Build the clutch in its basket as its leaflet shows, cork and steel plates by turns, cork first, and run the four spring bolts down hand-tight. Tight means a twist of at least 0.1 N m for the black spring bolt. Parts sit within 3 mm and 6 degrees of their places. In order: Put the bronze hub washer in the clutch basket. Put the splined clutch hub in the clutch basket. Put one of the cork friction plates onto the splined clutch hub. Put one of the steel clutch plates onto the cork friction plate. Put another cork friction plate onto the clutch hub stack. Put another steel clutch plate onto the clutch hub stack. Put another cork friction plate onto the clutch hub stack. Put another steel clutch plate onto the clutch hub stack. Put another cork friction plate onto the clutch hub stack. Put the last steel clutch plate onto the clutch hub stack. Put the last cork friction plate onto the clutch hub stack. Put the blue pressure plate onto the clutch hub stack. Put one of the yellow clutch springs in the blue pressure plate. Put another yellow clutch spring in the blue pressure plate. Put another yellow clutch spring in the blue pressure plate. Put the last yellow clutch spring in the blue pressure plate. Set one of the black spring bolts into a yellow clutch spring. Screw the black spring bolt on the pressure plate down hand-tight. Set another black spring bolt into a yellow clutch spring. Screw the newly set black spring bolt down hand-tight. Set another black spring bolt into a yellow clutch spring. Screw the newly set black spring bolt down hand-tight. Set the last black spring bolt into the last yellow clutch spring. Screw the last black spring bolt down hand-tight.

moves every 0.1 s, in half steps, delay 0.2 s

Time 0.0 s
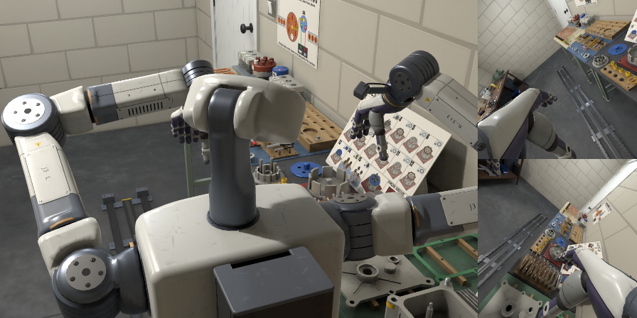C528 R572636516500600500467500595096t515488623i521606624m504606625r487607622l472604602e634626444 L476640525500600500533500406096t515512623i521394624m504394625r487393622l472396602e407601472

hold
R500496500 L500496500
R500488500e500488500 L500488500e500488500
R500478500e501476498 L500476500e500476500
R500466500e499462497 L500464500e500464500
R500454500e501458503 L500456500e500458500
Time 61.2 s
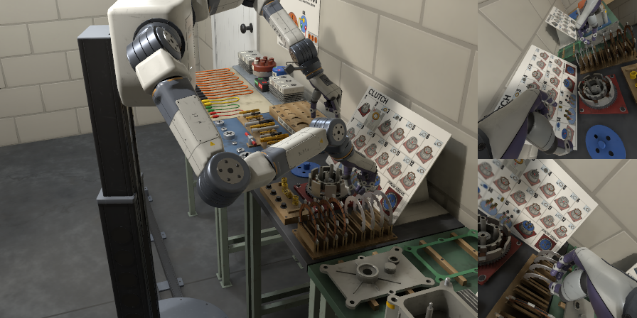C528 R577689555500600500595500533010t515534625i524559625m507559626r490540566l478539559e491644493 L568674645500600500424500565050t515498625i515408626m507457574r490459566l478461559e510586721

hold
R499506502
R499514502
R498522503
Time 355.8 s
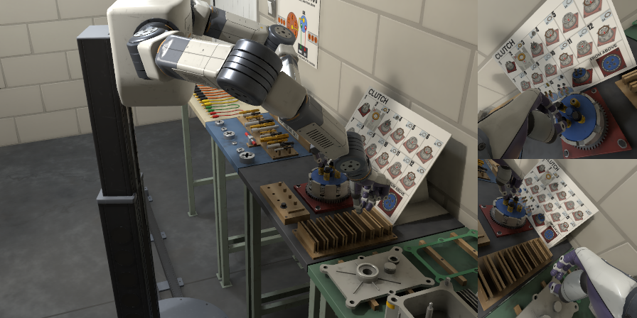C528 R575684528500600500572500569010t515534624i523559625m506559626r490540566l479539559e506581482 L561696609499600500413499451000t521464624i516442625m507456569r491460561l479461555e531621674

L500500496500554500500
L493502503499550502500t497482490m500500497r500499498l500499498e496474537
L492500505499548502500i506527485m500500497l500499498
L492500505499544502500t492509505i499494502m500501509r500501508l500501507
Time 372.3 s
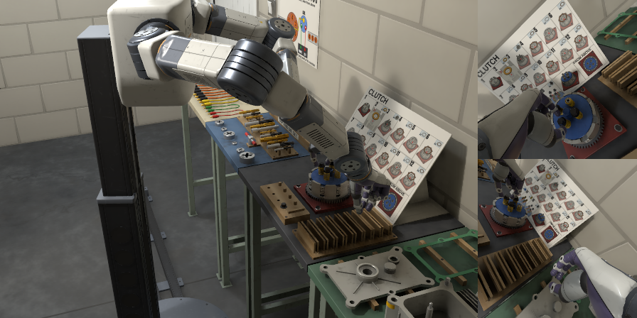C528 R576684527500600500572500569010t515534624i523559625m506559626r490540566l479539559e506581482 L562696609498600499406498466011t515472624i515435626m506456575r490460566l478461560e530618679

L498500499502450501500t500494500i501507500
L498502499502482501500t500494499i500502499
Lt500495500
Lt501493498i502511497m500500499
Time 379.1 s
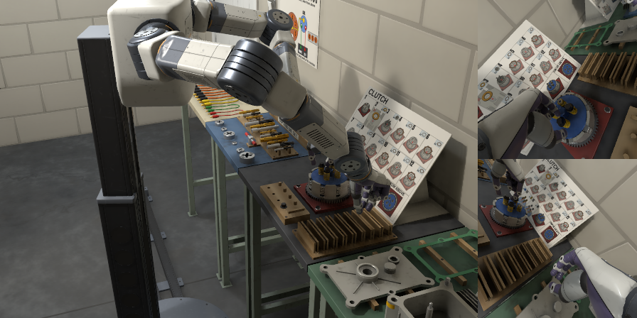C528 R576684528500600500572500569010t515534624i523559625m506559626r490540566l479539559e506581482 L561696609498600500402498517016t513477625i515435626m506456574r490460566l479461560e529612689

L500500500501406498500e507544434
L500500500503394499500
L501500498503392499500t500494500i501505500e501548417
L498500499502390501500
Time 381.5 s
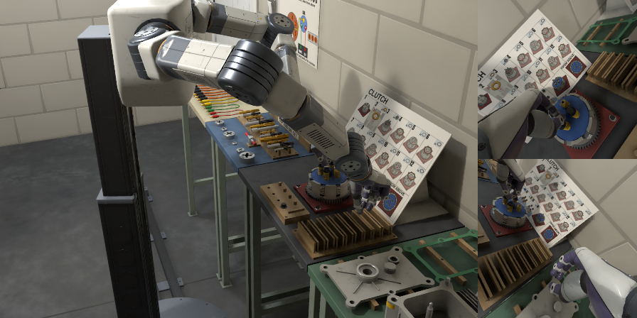C528 R576684527500600500572500569010t515534624i523559625m506559626r490540566l479539559e506581482 L562695608499600500400499503000t524451620i516446624m507456566r490459558l479460553e530614686

Lt494499498i502514495
L498504508500498500500t494509501i501505498m500500499r500500499
Lt493519503i499495500m500500501r500500501l500500501
Lt493522503i499491500
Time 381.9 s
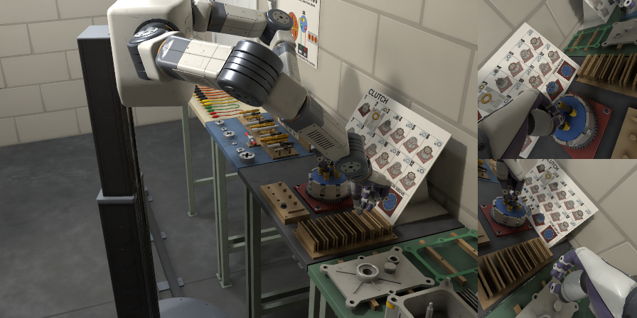C528 R576685527500600500572500569010t515534624i523559625m506559626r490540566l479539559e506581482 L562695608498600500402499519000t522450621i516443625m506456573r490459565l478461559e529612689

Lt492523504
Lt491523503
Lt495510501
Lt499500500
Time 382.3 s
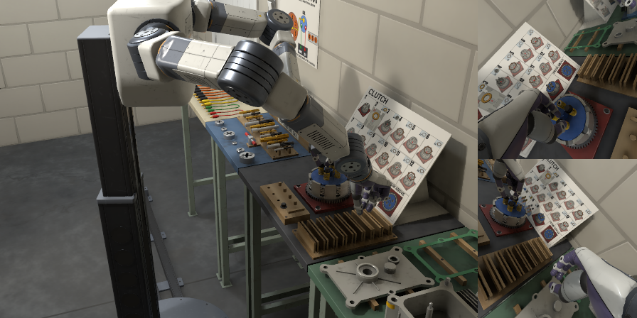C528 R576685527500600500572500569010t515534624i523559625m506559626r490540566l479539559e506581482 L561696608498600500402498518006t518468624i515436625m506456574r490459566l478461560e529612689

L501500498t501496500
L501500498500478500500t502495500e505506484
L501500498500438500500
L498500499502408501500e508540435
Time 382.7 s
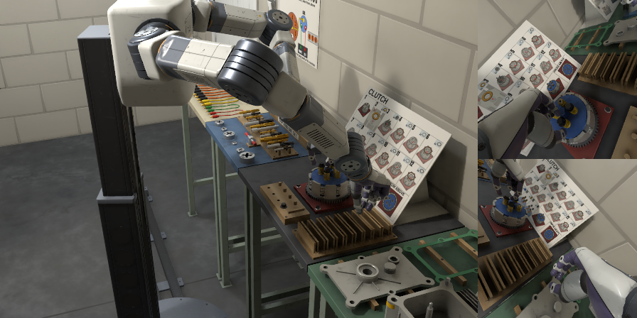C528 R576684527500600500572500569010t515534624i523559625m506559626r490540566l479539559e506581482 L562696609498600500402498518014t514475624i515435625m506456574r490459566l478461560e529612689

L498500499502396501500
L500500500503394499500t500495500i500504500
L498502499503392499500e497548419
L497502501502414501500i500504500
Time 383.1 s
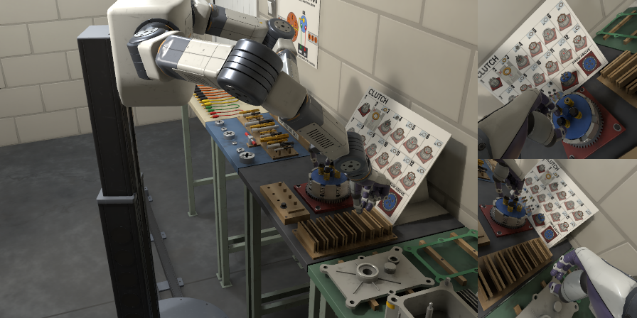C528 R576684527500600500572500569010t515534624i523559625m506559626r490540566l479539559e506581482 L562696609498600499406498467011t515472624i515435625m506456574r490459566l478461560e530619679

L499500502502452501500t500495500i500504500
L500500504502482501500i501504500
Lt500496500i501505500
Lt501494498i501505498
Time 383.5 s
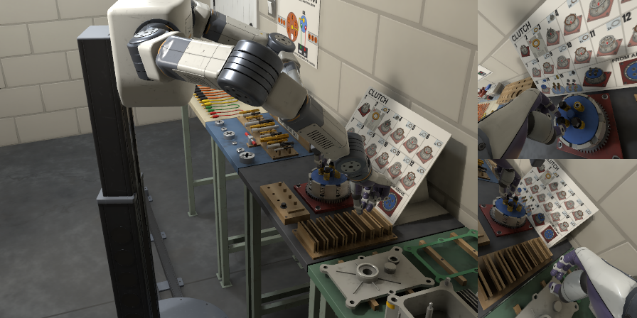C528 R576685527500600500572500569010t515534624i523559625m506559626r490540566l479539559e506581482 L562696609499600499438498421004t515467624i515439625m506456574r490459566l478461560e529626668

Lt502481492i503517493m500500497r500500498l501500498
L500500500500514500500t503469485i505528486r500500497
L500500500500540500500t504466483i506531484m500500497l501500497
L502498501500558500500m500500497r500500497
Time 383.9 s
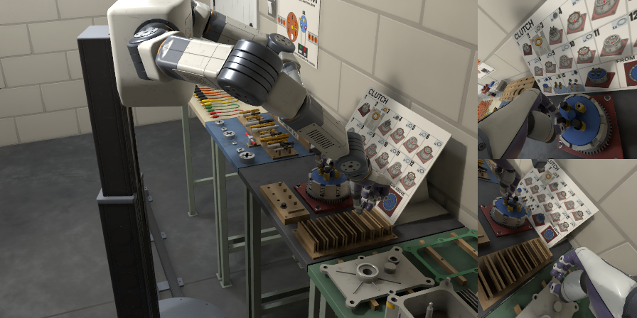C528 R576684527500600500572500569010t515534624i523559625m506559626r490540566l479539559e506581482 L562696609499600499440499420001t516465624i516442625m506456574r490459566l479461559e529626667

L502498501498562499500t503468484m500500497r500500497l500500498e506468545
L502500501498562499500m500500497l500500498
L503500499498560499500t499468484m500500497r500500497l500500498
L502498497499556502500
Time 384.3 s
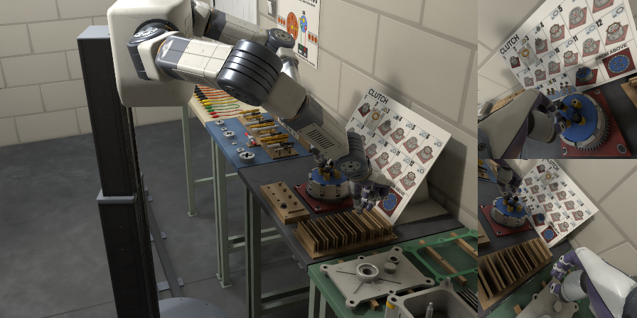C528 R575684527500600500572500569010t515534624i523559625m506559626r490540566l479539559e506581482 L561696609499600500418499443000t519464624i516442625m506456570r490460562l479461556e530623673

L502498497499554502500t495468484i506531483m500500497r500500497l500499498e499472537
L500500500499550502500
L494502506499548502500t497481490m500500497r499499498l500499498
L492502505498546499500l500499498
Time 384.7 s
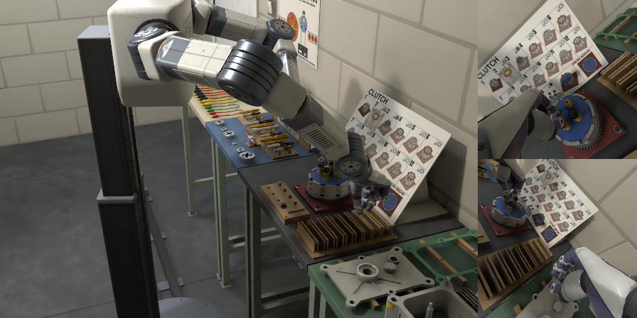C528 R576685527500600500572500569010t515534624i523559625m506559626r490540566l479539559e506581482 L562695608499600500402499479000t522450619i517447623m506456567r491460559l479460554e530617681

L495502504500542500500t492508505i499494502m500501509r500500509l500501507e497478528
L496502502499532502500r500501509
Lt491508505
Lt490526504i499493500
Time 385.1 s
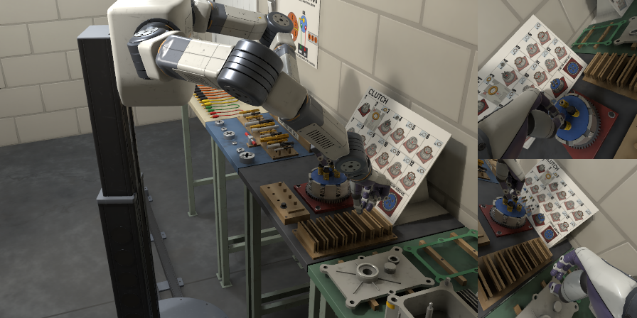C528 R576684527500600500572500569010t515534624i523559625m506559626r490540566l479539559e506581482 L562695609499600500401499511000t524449620i516445624m506457566r490459559l478460553e530613688

Lt490530503
Lt489533502
Lt488532502
Lt487532503
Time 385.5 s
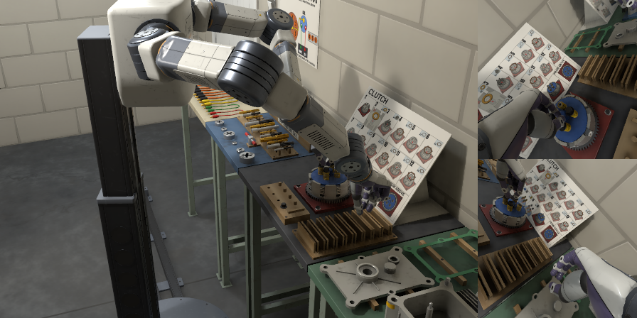C528 R576685527500600500572500569010t515534624i523559625m506559626r490540566l479539559e506581482 L563695608499600499402499518000t521455621i515437625m506457574r490460566l478461560e530612689

L497502505500498500500t497506501
Lt504490501
Lt505485501
hold
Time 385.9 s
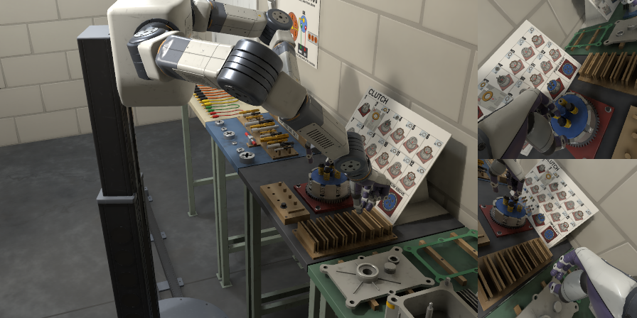C528 R575684528500600500572500569010t515534624i523559625m506559626r490540566l479539559e506581482 L562696609498600500402498518026t509487623i515435625m506457574r490460566l478461560e529612689

Lt502495500
hold
L499500502
L499500502
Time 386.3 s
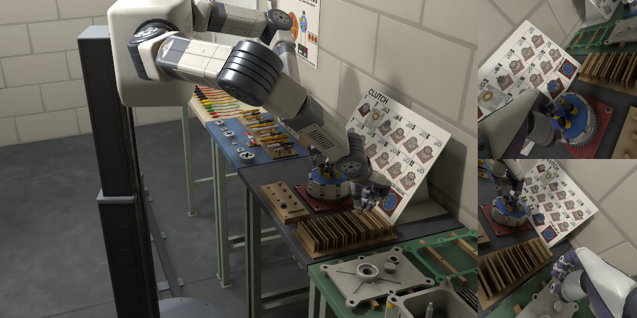C528 R576685527500600500572500569010t515534624i523559625m506559626r490540566l479539559e506581482 L562696609498600500402498517012t514473624i515435625m506457574r490460566l478461560e529612689

hold
hold
hold
L500500500500458500500e505518473
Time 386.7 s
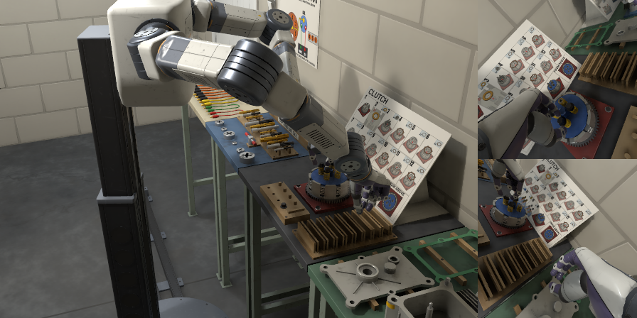C528 R576684527500600500572500569010t515534624i523559625m506559626r490540566l479539559e506581482 L561696609498600500402498517011t515472624i515435625m506457574r490460566l478461560e529612689

L502500501500416500500
L499500497501394498500e506554424
L499502497503390499500t500496500i501505500
L499500497503390499500e500548414
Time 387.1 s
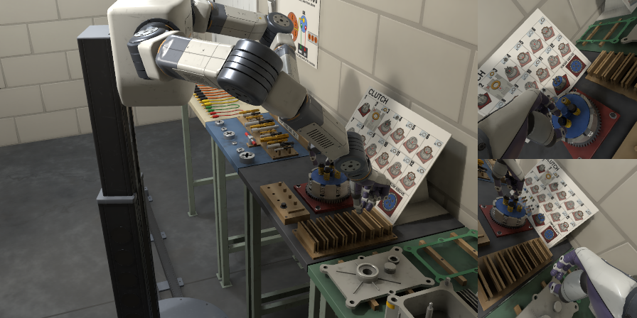C528 R576684528500600500572500569010t515534624i523559625m506559626r490540566l479539559e506581482 L562696609498600499400498492011t515472624i515435625m506457574r490460566l478461560e530615685

L498500499502394501500t500496500i501505500
L498500499502430501500t500496500i500505500
L497502498502468501500t500496500i500505500
Lt500496500i500501500
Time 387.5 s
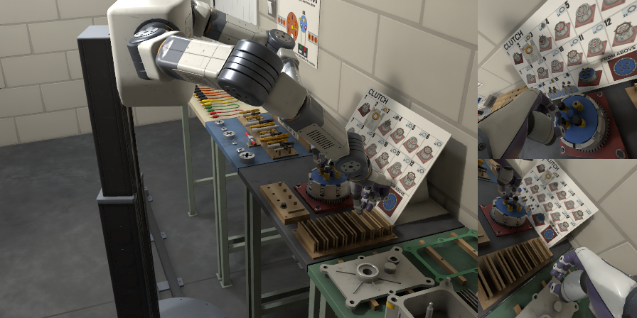C528 R576685527500600500572500569010t515534624i523559625m506559626r490540566l479539559e506581482 L562696609499600498431498427005t515468624i516440625m506457574r490460566l478461560e530625670

Lt500495499i501507498
Lt502482493i504520491m500500498r500499498l501500498
L500500500500504500500t503471486i506532484m500500497r500500497
L501500498500526500500t504468484i506534481m500500497l501500497
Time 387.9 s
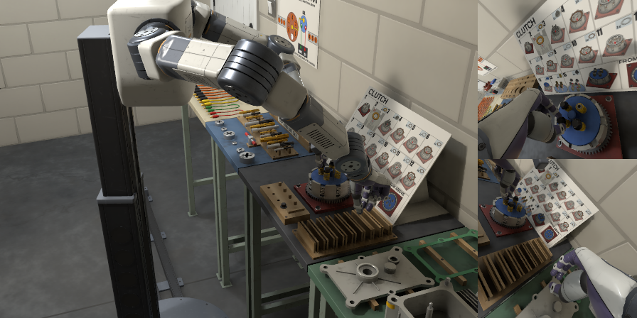C528 R576684527500600500572500569010t515534624i523559625m506559626r490540566l479539559e506581482 L561696609499600499442499418002t515466625i516441626m506457574r490460566l478461560e529627666

L501500498500550500500m500500497r500500497e507474535
L499498497500564500500m500500497r500500497l500500498
L501498498497564501500i507533482m500500497r500500497l500500498
L501500498497562501500t501469485m500500497r500500497l500500498
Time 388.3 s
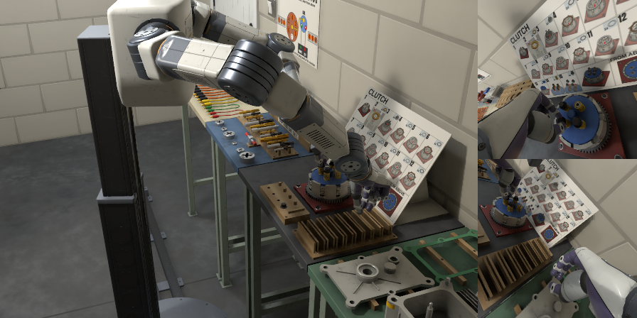C528 R576684527500600500572500569010t515534624i523559625m506559626r490540566l479539559e506581482 L561696609499600500430499429000t517464624i516443625m506457571r490460563l479460557e530625669

L500498496497560501500e501470545
L500500496500558500500t497469485m500500497r500499497l500499498
L501500494498556499500
L500500493497554501500t493470485m500500497r500499498l500499498e497474536
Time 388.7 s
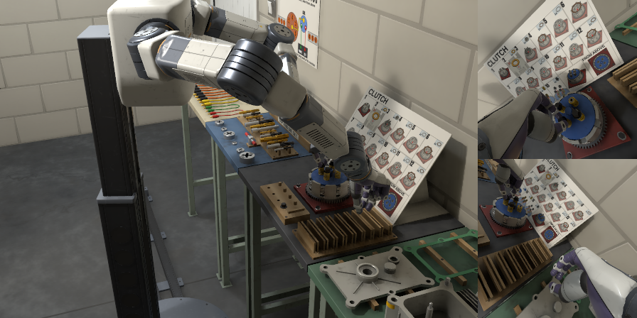C528 R575684528500600500572500569010t515534624i523559625m506559626r490540566l479539559e506581482 L561696610498600500407498463000t522463624i516443625m507456567r490460560l479460554e530620679

L498500499499550502500t493473486i507533481r500499498l500499498
L492500502499546502500t497483491i506528484m500499498
L492500505500540500500r499499499l500499499
L493500503500526500500t491508505i499495501m500500510r500501510l501502508
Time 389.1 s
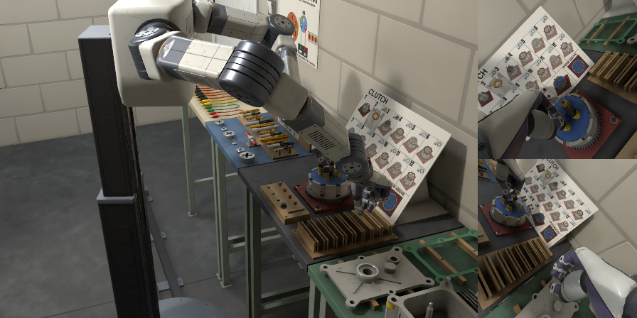C528 R576685527500600500572500569010t515534624i523559625m506559626r490540566l479539559e506581482 L562696608499600500400499495000t523450619i517448624m507456565r490459557l478459552e530614685

L495502501t491518505i499490501m500501508r500501507l501502506
L495502501499500502500t491522505i499488501
Lt491524504m500500502r500500502l500500502
Lt491524503m500500502r500500502
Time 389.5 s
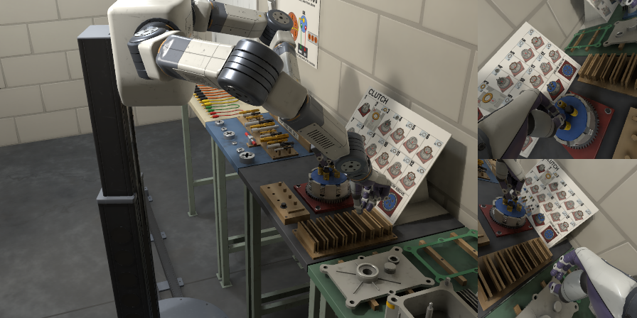C528 R576685527500600500572500569010t515534624i523559625m506559626r490540566l479539559e506581482 L562695608499600500402499518000t523450620i516442625m507457571r490460563l479460557e529612689

L500502507500498500500l500500502
Lt499501500m499500502r500500501
Lt501496500r500500501
Lt502495500
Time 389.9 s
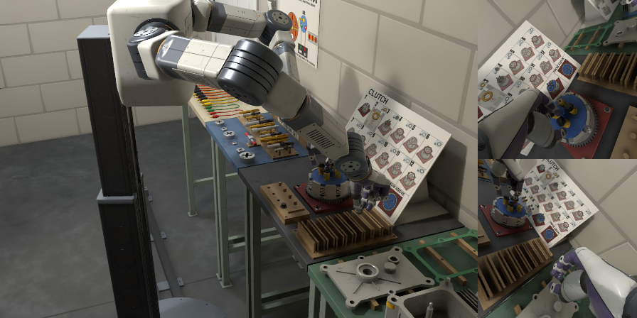C528 R576684528500600500572500569010t515534624i523559625m506559626r490540566l479539559e506581482 L561696609498600500402498518016t513476624i516434626m507457573r490460565l479461559e529613689

hold
L500500500500492500500
L502500501500460500500e507516469
L502502501500422500500
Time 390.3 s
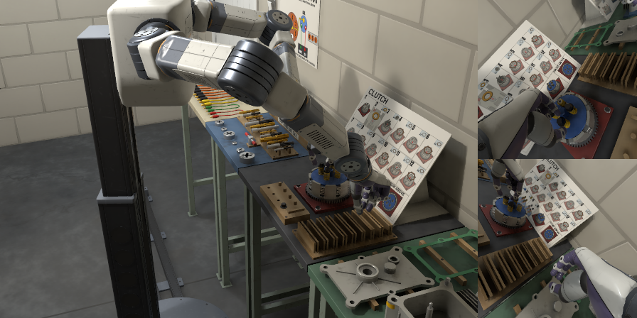C528 R576685527500600500572500569010t515534624i523559625m506559626r490540566l479539559e506581482 L561696609498600500402498517012t515473624i516434626m506457574r490460566l479461559e529613689

L499502497502400501500e508546428
L499500497503394499500t500496500i500505500
L499498497503392499500e500546418
L497500501503398499500t500496500i500505500
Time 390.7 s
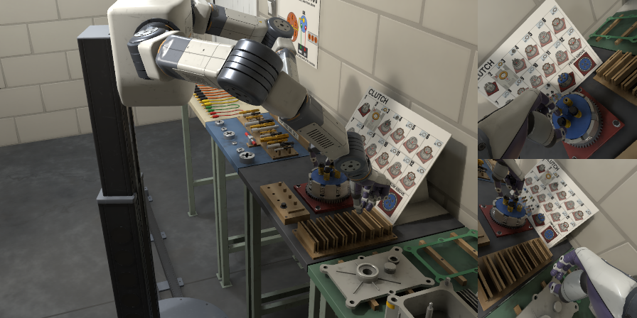C528 R576684528500600500572500569010t515534624i523559625m506559626r490540566l479539559e506581482 L562696609498600499403498474012t515472624i516434626m506457574r490460566l479461559e530618681

L497500501502432501500t500496500i500506500
L498502499502468501500i500506500
Lt500496500i500501499
Lt500496500i500500499
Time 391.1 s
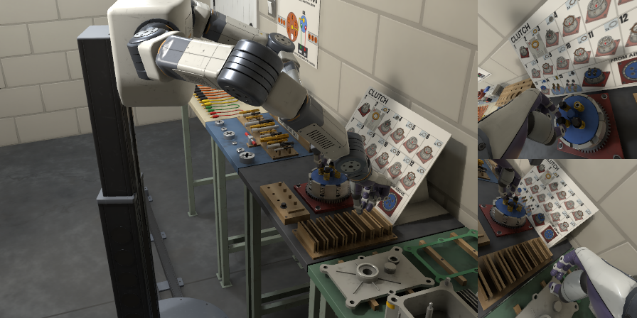C528 R576685527500600500572500569010t515534624i523559625m506559626r490540566l479539559e506581482 L562696609499600499435498424005t515468624i516439626m506457574r490460566l479461559e529627668

Lt501495498i502510497
L498500499500506500500t502483494i504524492m500500497r500500498l500500498
L500500500500526500500t503472487i507535484r500500497
L501500498500550500500t504469484i507536480m501500497l501500497e506476534
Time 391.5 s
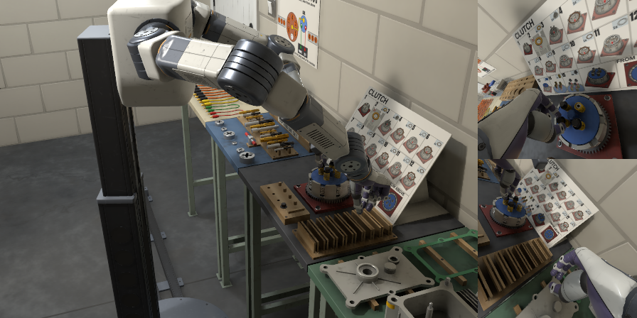C528 R576684527500600500572500569010t515534624i523559625m506559626r490540566l479539559e506581482 L561696609499600499441499420001t515465624i516440626m506456575r490460566l479461559e529627667

L499500497500562500500t503468484i507536480m501500497r500500497
L499500497497564501500m500500497r500500497l501499498
L499500497497562501500m500500497l500500498e503470546
L500500496497560501500m500500497r500500497l500500498
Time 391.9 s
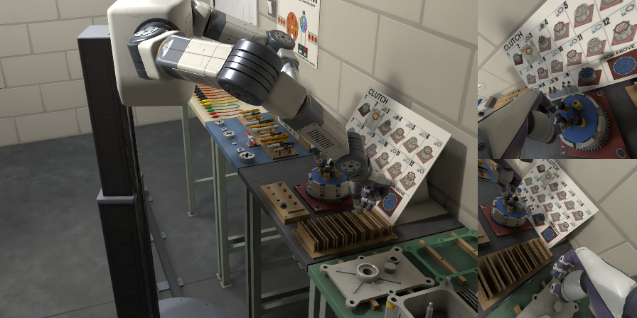C528 R576684528500600500572500569010t515534624i523559625m506559626r490540566l479539559e506581482 L562696609499600500421499438000t518464624i516443626m507456571r490460563l479460557e530624672

L500500493497558501500
L500500493497556501500t495469485m500500497r500499497l500499498
L492504502501552503500t497481490i506530482m500500497l500499498e498474538
L491500504500548500500m500500497r500499498l500499498
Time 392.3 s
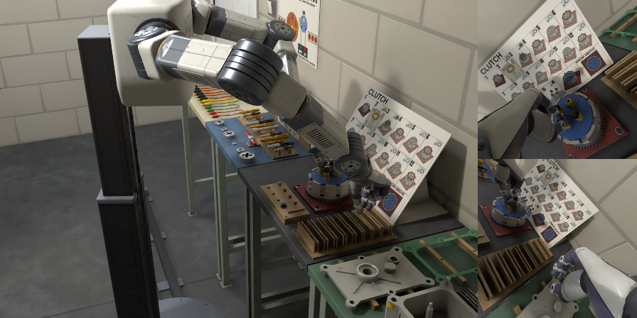C528 R576685527500600500572500569010t515534624i523559625m506559626r490540566l479539559e506581482 L562695608499600499404499474000t522452620i517449624m507456567r490460560l479460554e530618680

L491500504500544500500t493508505i500496501m500500509r500501508l500502507
L493502503499540502500t492507505
L493502503499526502500t492506504
Lt491516504i499495500
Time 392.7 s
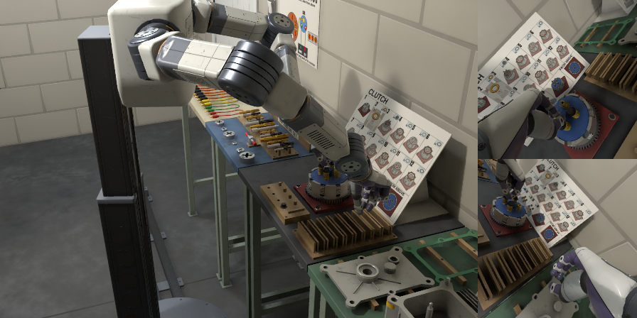C528 R576685527500600500572500569010t515534624i523559625m506559626r490540566l479539559e506581482 L562695608499600500400499507000t523452620i516447625m507457566r491459559l479460553e530614686

Lt490527503i499492499
Lt490529502
L498506508502498501500t489529502
L502502504500498500500t497508500
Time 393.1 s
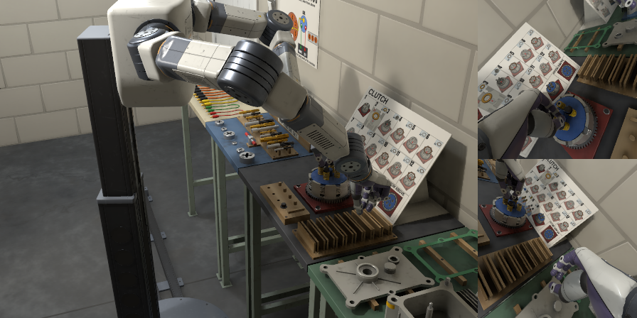C528 R576685527500600500572500569010t515534624i523559625m506559626r490540566l479539559e506581482 L562695607499600499402499518000t521455622i516439626m507456574r491460566l479461560e529613689

L502500501t502496500
Lt504491500
Lt503493500
L500500500500478500500e504504486
